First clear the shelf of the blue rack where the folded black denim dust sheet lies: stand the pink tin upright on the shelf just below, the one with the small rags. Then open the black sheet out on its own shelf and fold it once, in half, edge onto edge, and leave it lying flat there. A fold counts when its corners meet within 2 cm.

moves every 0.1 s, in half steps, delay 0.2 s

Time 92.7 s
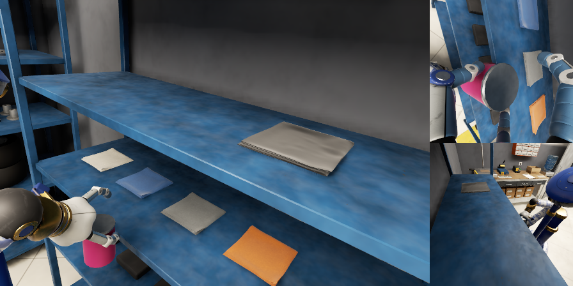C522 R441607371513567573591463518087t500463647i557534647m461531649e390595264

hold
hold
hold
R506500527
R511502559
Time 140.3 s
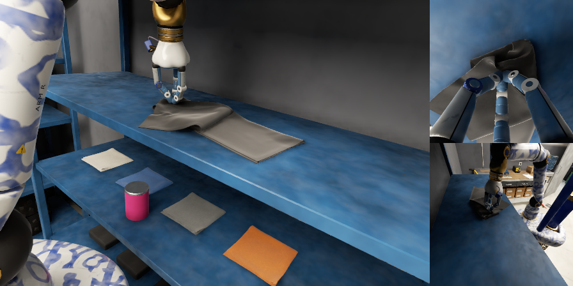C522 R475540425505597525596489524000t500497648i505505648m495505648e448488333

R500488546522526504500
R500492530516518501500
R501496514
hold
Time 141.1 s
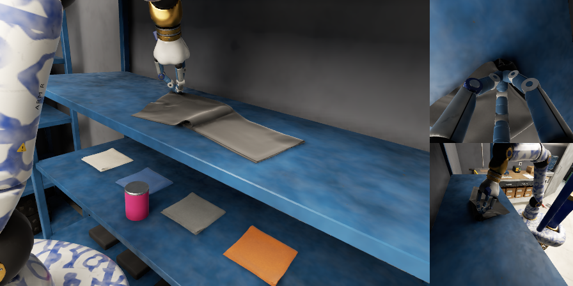C522 R475537437510591541599489499000t500497648i505505648m495505648e448488334

R501498490504514506500t500483498i511504496m490504497
R499496490504514506500t500476499i521511498m480511499
R499496490504514506500t500478501i520512501
R499498490504514506500m485509502
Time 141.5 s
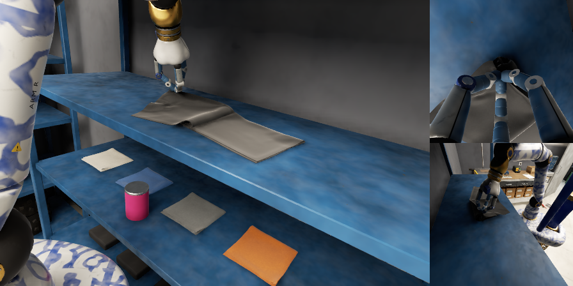C522 R475536436510590543599494490012t500484646i511506644m489506645e446487332

R501498492504514506500t500495500
R501498492504514506500
R501496490502512506500
R499496490502512506500
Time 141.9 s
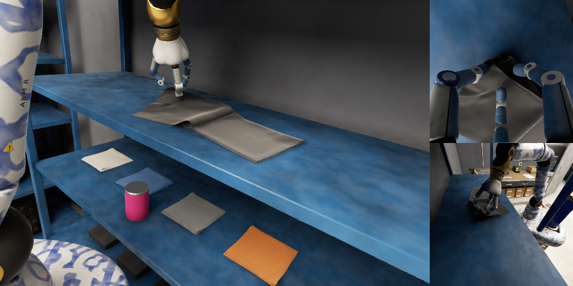C522 R475536434510589544598499480043t500470647i526515646m474515647e444486330

R499496492504514506500
R501498492504514506500
R501498490504514506500
R501498490502514506500
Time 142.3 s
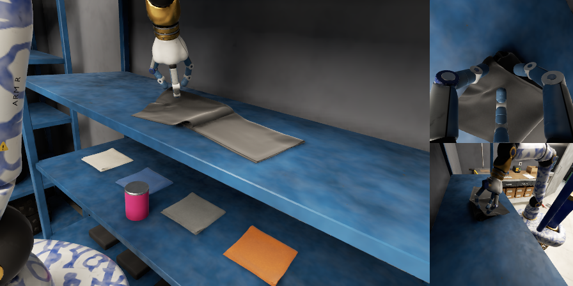C522 R475535432511589545595504470044t500470646i526515646m474515647e442486328

R499500492500516506500
R498502494497516508500
R498506494493518508500
R500510496489518507500
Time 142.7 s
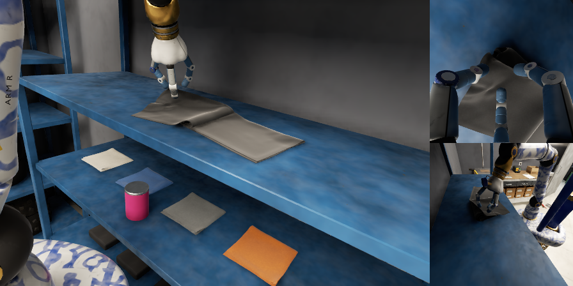C522 R475535430511589544592508461044t500470646i526515646m474515647e441485327

R500512498489518507500
R500512496487518507500
R498510496485518509500
R498510498485516509500
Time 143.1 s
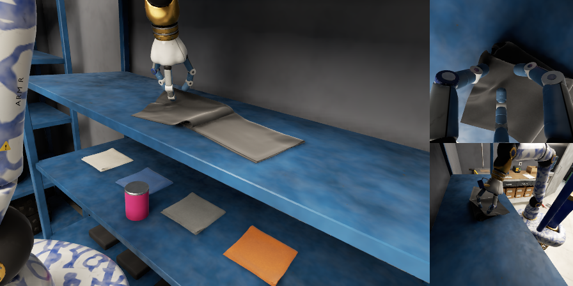C522 R475538429512592537585510449044t500470646i526515646m474515647e443486329

R500510498485514509500
R500510498483514509500
R500508498483514509500
R500510500483512509500e531518535
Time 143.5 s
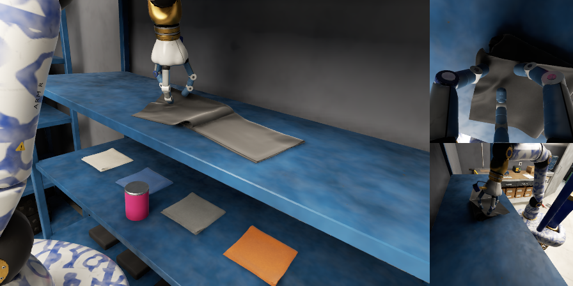C522 R475540428509597523577508437044t500470646i526515646m474515647e448489336

R500508500483508509500
R502508500483504509500
R500508500483502507500
R500508502486502505500
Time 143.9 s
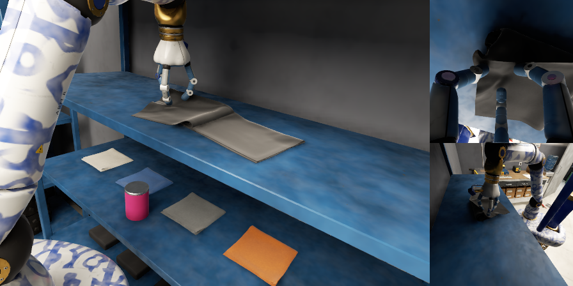C522 R475542428504599511572505431044t500470646i526515646m474515647e454492343

R500508500488500505500
R500508500490500505500
R500512500
R500516500496500500500
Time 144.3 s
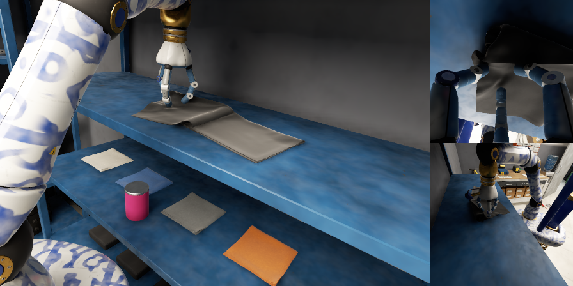C522 R475543428500600502572501430044t500470646i526515646m474515647e457496349

R500512500
hold
hold
hold
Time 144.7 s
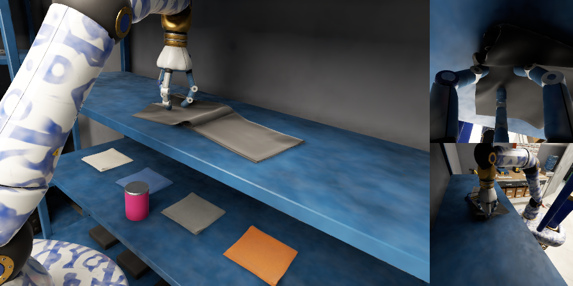C522 R475546428500600500572500430044t500470646i526515646m474515647e457497350

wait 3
Rt500504500i496498500m504498500
hold
Rt500504500i496497500m504498500
Rt500504500i496497500m504497500
Rt500504500i496497500m504497500
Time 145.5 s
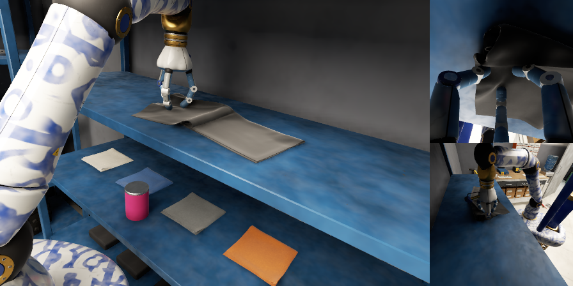C522 R475546428500600500572500430037t500474646i523513646m477514647e457497350

Rt500504500i496498500m505497500
Rt500504500i496498500m505497500
Rt500504500i495497500m505497500
Rt500504500m505497500
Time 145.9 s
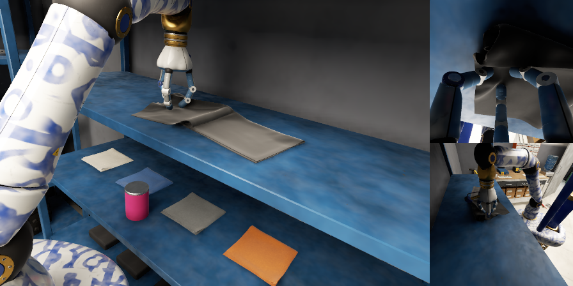C522 R475546428500600500572500430029t500478646i519511647m480511647e457497350

Rt500505500i495497499m506497499
Rt500504500i495497499m506497499
Rt500505500i495497499m506497499
Rt500505500
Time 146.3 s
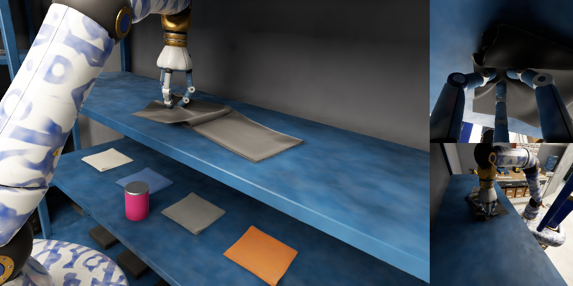C522 R475546428500600500572500430017t500484646i515509647m486508647e457497350

Rt500505500i496498500m504498500
Rt500505500i496498500m504498500
Rt500505500i496497500m504498500
Rt500505500i495497500m505497500
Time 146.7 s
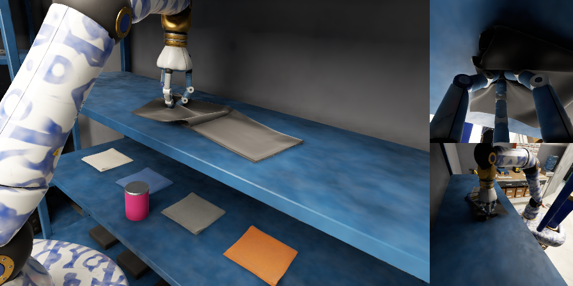C522 R475546428500600500572500430008t500489647i512507647m490505647e457497350

Rt500506500i495497500m505497500
Rt500507499i494497499m506496499
Rt500503498i493496498m503498498
Rt500516491i481489488m519488487
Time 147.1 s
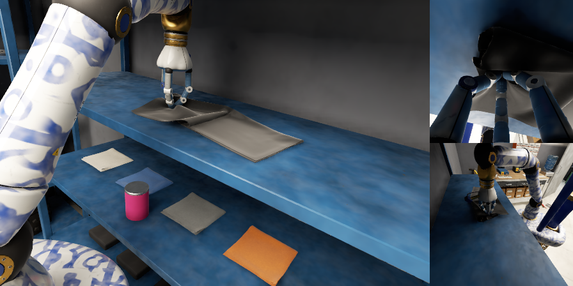C522 R475545428500600500572500430004t500492649i510506649m492505649e457497350

Rt500528481i468481473m533481472
Rt500537472i459477458m541476457
hold
Ri460477459
hold
Rm540476459
R500502500
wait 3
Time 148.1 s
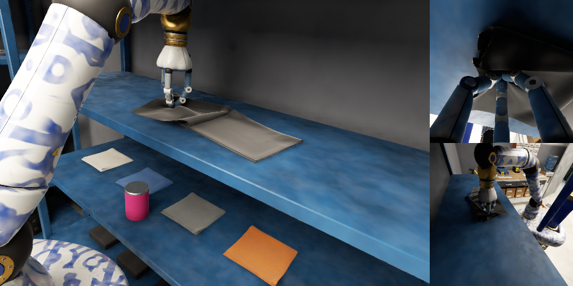C522 R475546428500600500572500430000t500493648i507505648m493505647e457497350

R500494504510502499500
R500486506520504496500
R500480506525504494500
R501476510527504494500
R502478520528508496500
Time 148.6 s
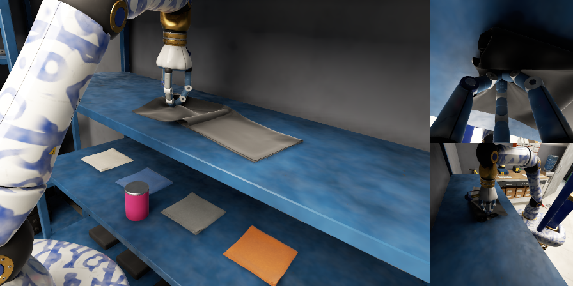C522 R475544429502600509571505429000t500493648i508505648m493505647e454493345

R504480530528514498500
R505482539530518498500
R507484545528520498500
R506494549518522501500
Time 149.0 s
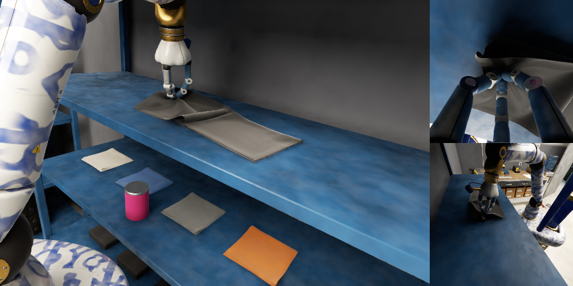C522 R475539435506596528566517427000t500493648i508505648m494505647e451490339

R506506555506524504500m539476459
R506514555498522506500
R503514544494518506500
R502510524496510504500
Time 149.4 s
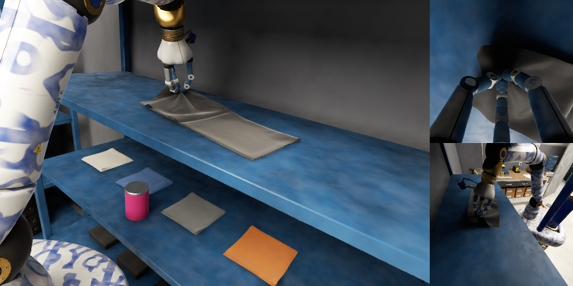C522 R477539446510593536552526419000t500493648i509505648m494505647e453494347

hold
hold
hold
hold
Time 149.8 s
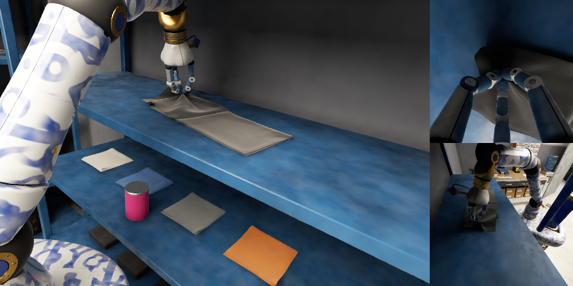C522 R477541450510594533547525415000t500493648i509504648m495505647e455496352

Rm537476460
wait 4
Rt500530478i464480465m533478468
Rt500511490i482491484m514489487
Rt500489497i505504496m490503498
Rt500483499i512509498m483508500
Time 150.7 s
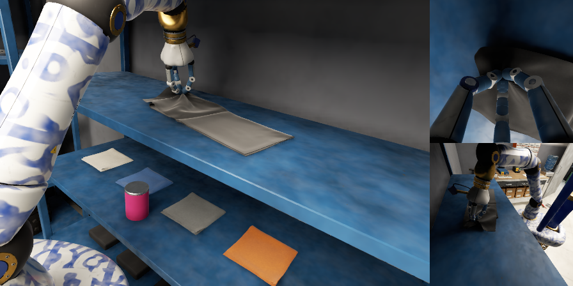C522 R477540450510594533547525415001t500492648i509504648m495505646e455496351

Rt500482500i514511500m481509502
Rt500488501i511507502m487507502
Rt500497501i504502501m495502501
hold
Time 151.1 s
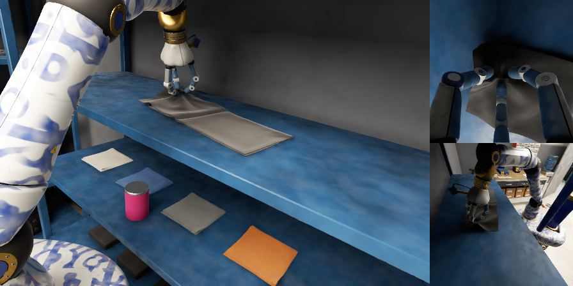C522 R477540450510594533547525415035t500474646i521513646m478512646e455496351

Rm501500500
Rt500501500m501500500
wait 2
R500492498506498498500t500497500i503502500m497502500
R500486496510496495500t500491500i508505500m492504500
R500484494513496493500t500486500i512507500m488507500
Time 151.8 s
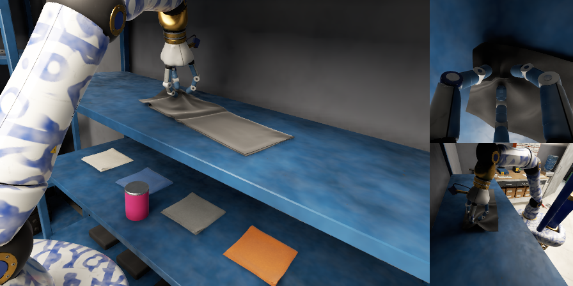C522 R477540450510594533547525415035t500475647i522513646m478513646e454496350

R500484496513496493500t500483500i515509500m485509500
R502484494513494493500t500482500i516509500m484509500
R505486490511492493500t500482500i517509500m483509500
R512488481507486490500t500486500i513507500m487507500
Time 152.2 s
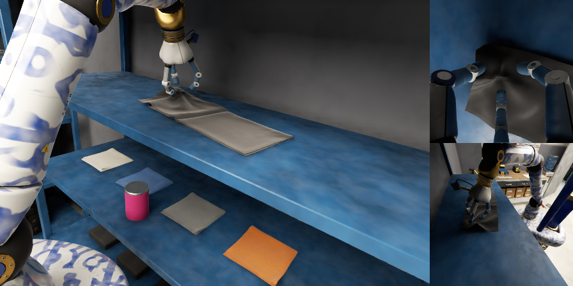C522 R477537449513590542551530419065t500458647i535520647m465520647e452492344

R516492473501482488500m492505500
R521496466495480486500
R521500462493478487500
R523500460491476487500
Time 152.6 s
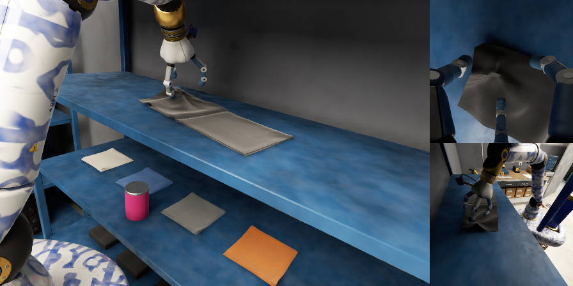C522 R480535445515587546562528427098t500442647i549528647m451528647e450489338

R525502458489478485500
R525500458489478485500
R523500460491478485500
R523500460491476485500
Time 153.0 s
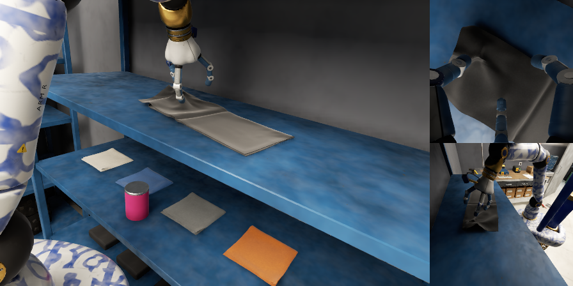C522 R485536437517588543576517437099t500442647i550528647m450529647e448488333

R523502460489478487500
R523502462489478487500
R523502464489478489500
R521504466489478493500
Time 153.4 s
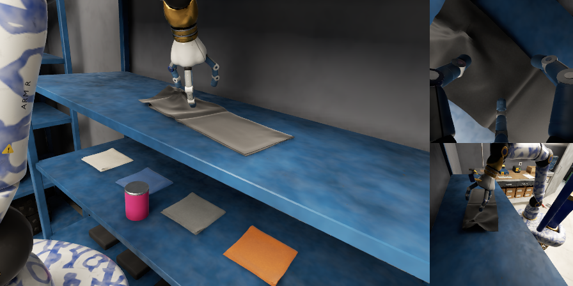C522 R490536428519590540586504450099t500442647i550528647m450529647e446486329

R520508471488480495500
R518510475486482499500
R516510479486484501500
R513510483484484503500
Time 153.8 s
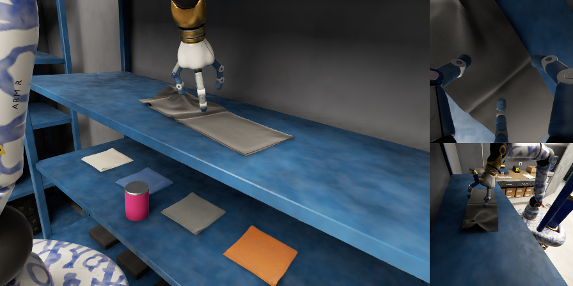C522 R494537422518591537593497462099t500442647i550528647m450529647e446486327

R511510485484486503500
R511510487482488505500
R509508487482488505500
R509508489482490505500
